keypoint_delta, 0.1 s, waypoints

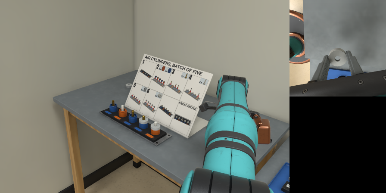R 277 555 749, -1 100 1, 38 0 93, 41. Base. Camera 664, 1 43 90, 100 -1 0

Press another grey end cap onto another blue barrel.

R500500500504500509497500492 B476555500
